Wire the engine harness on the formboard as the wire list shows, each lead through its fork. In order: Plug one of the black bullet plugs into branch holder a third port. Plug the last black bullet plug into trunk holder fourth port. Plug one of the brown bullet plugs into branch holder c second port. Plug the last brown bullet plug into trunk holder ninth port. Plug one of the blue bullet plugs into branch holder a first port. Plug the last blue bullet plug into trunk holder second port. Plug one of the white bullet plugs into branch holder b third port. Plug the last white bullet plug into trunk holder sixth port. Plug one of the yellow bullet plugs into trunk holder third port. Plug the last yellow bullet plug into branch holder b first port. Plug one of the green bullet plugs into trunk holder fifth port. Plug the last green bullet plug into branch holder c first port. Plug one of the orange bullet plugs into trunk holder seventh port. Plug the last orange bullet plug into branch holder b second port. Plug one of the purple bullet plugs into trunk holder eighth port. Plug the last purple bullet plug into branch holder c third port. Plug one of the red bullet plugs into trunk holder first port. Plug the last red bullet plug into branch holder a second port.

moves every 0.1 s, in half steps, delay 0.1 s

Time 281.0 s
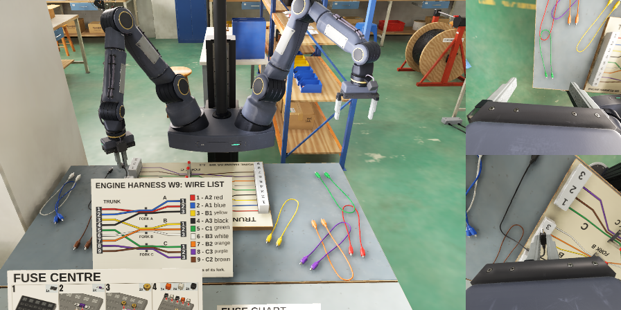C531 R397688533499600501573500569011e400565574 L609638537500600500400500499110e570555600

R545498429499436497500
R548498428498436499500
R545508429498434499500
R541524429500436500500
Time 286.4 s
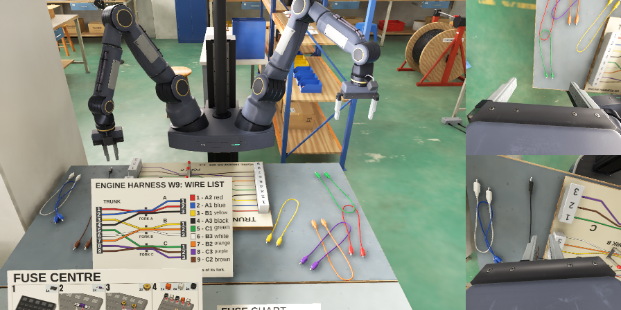C531 R379687552500600500598500518022e400561586 L609638537500600500400500499110e570555600

R454516580500564500500
R455526575500562500500e479510508
R458536570500556500500e469518500
R468538558502546501500e466522494
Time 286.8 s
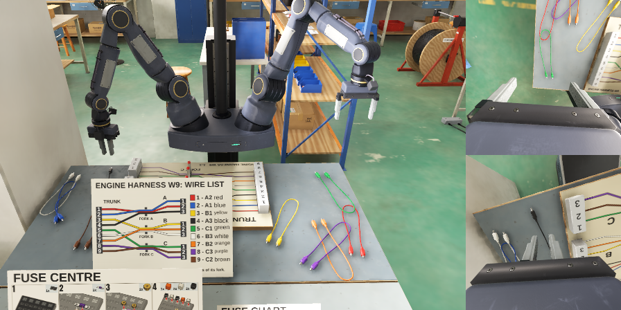C531 R371692566501600500597499477022e397562588 L609638537500600500400500499110e570555600

R479532539502532501500e473520491
R489520522500518500500
R494510510499508502500
hold
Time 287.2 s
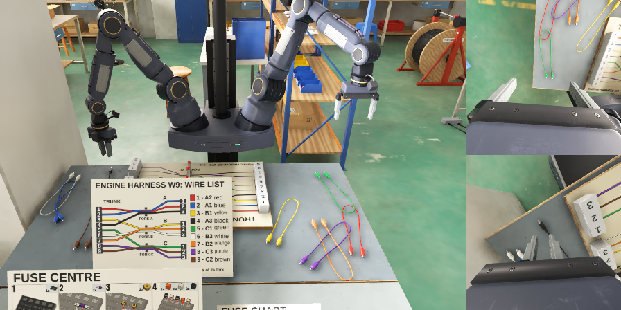C531 R367698574500600500590500457022e391566587 L609638537500600500400500499110e570555600

hold
hold
R500510500500482500500
R501524498500462500500
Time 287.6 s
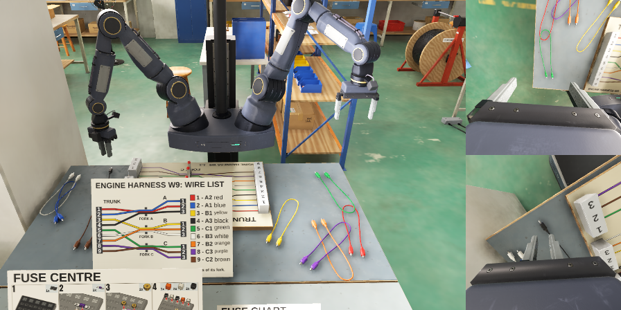C531 R367699573500600500592500461022e391566587 L609638537500600500400500499110e570555600

R501534498500450500500
R501538498500444500500
R500544500500446500500
R500550500500452500500
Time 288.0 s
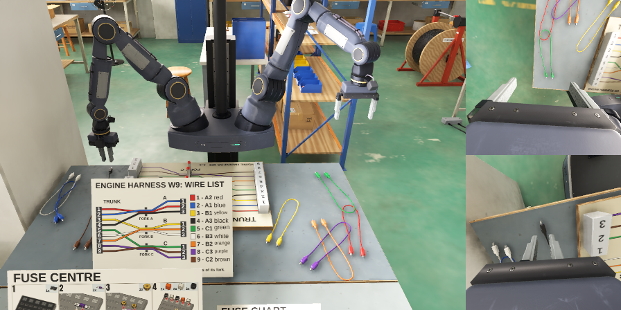C531 R367707573500600500600500499022e384573584 L609638537500600500400500499110e570555600

R500548500500472500500
R498540499500490500500
R499534502
R501528503
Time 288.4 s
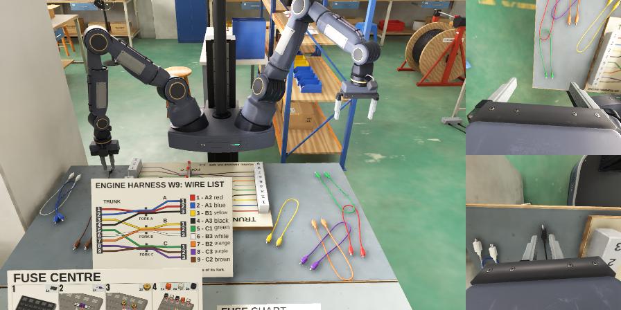C531 R367716572500600500599500512022e378580580 L609638537500600500400500499110e570555600

R501518503
hold
hold
hold
R502498501500500500478
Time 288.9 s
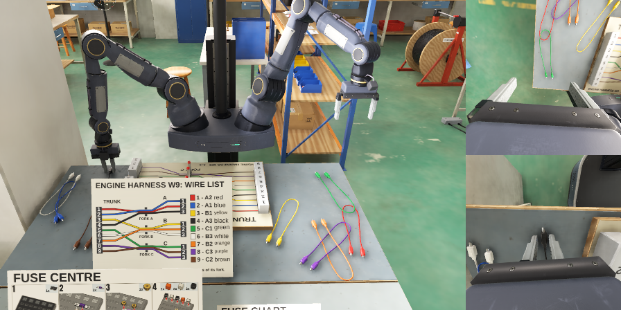C531 R367718572500600500599500511022e376582579 L609638537500600500400500499110e570555600

hold
hold
hold
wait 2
R500486500
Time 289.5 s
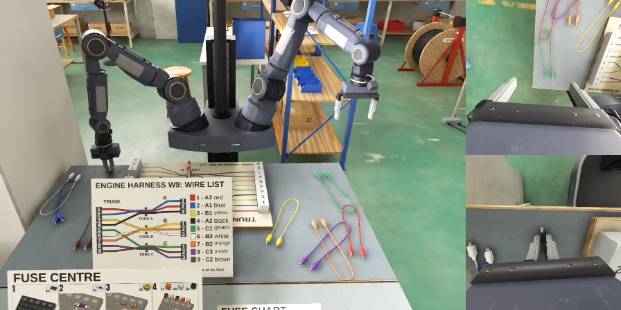C531 R367718572500600500599500511012e376582579 L609638537500600500400500499110e570555600

R500462500
R501432498500496500500
R503406495500488500500e558428551
R510392492500476500500
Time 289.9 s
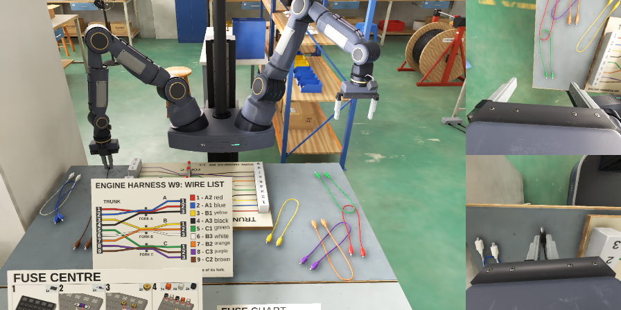C531 R367708572500600500599500514011e384572585 L609638537500600500400500499110e570555600

R514386488500464500500
R519394481501452498500
R518400474501442498500
R519408469499438497500
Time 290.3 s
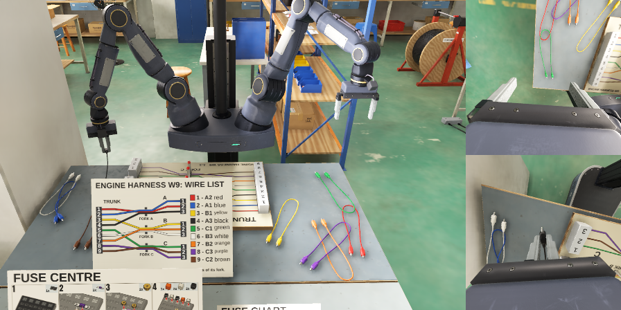C531 R370685568499600501591500542011e401558597 L609638537500600500400500499110e570555600

R519412469499438497500
R520412470500436500500
R519414472500436500500
R517414473500434500500
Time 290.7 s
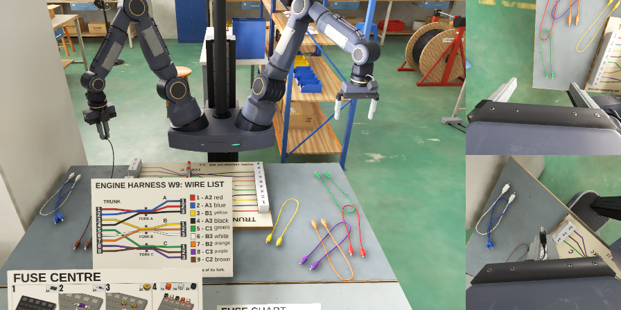C531 R373669563500600500568500574011e411554603 L609638537500600500400500499110e570555600

R517416473501436498500
R520420470501436498500
R529424468501434498500
R539430467501434498500
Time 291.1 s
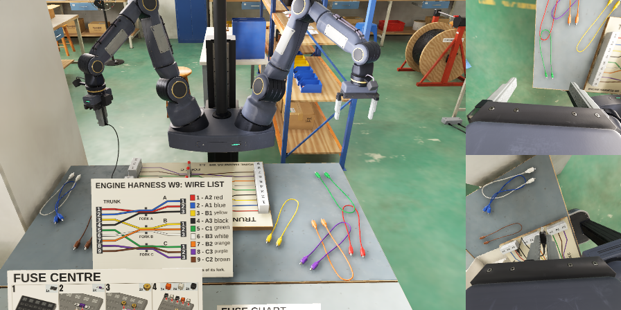C531 R378649555499600501520500598011e419552611 L609638537500600500400500499110e570555600

R545440464500434500500
R554450460498434499500
R562464460499436497500
R571472459501434498500
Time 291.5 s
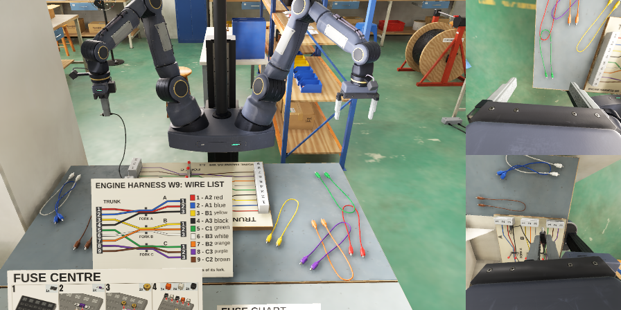C531 R387638549499600500478499598011e420552614 L609638537500600500400500499110e570555600

R576482459500436500500
R580486457500436500500
R580488460501438498500
R581486458499438497500
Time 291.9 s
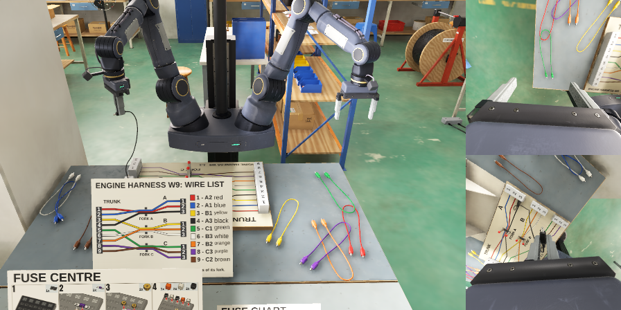C531 R405633538499600501431499573011e415553612 L609638537500600500400500499110e570555600

R582486456499436497500
R580488457500436500500
R582486456500434500500
R581484458498436499500
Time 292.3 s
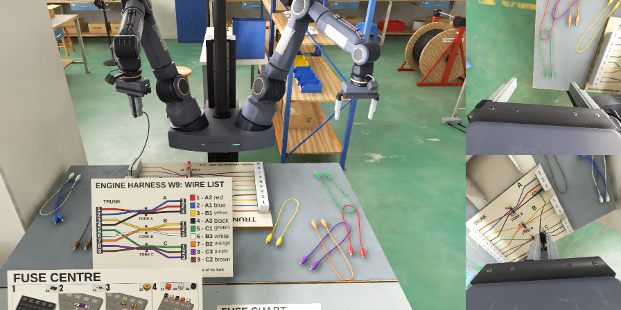C531 R420631530499600501408499539011e411554605 L609638537500600500400500499110e570555600

R580482457499438497500
R577482458501438498500
R576484459500438500500e485518421
R579484459498436499500e490522417
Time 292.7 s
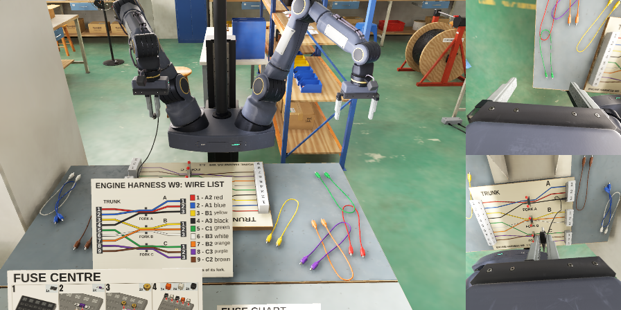C531 R440627519499600501401500487011e406558587 L609638537500600500400500499110e570555600

R576486459498436499500
R578488460500436500500
R584488462500436500500
R586494466501438498500
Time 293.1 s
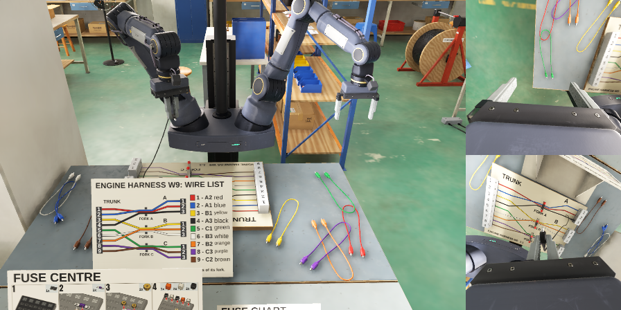C531 R456624511499600501418500443011e408563569 L609638537500600500400500499110e570555601

R590502470499436497500
R591512478498440499500
R595522485498442499500
R601530491498442499500
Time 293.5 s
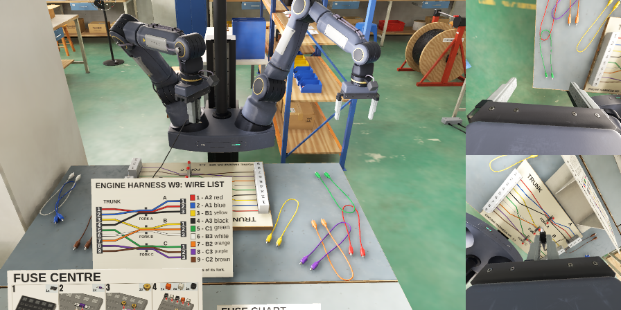C531 R473625505500600501446500416011e414568557 L609638537500600500400500499110e570555601

R601536495498444499500e560540436
R602544498500450500500
R602554501500458500500
R601566503498470499500
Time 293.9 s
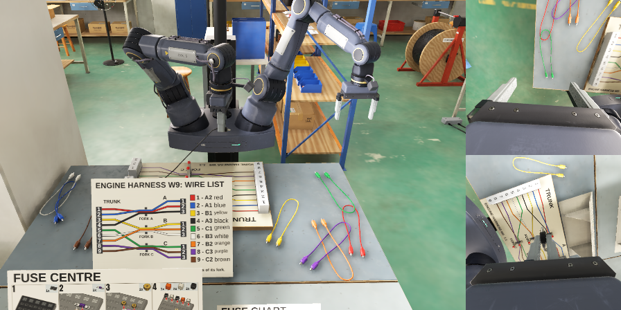C531 R495633503499600501484500401011e428576543 L609638537500600500400500499110e570555601

R592576502
R583584501499496497500
R573588500e562550467
R562586502e555552470
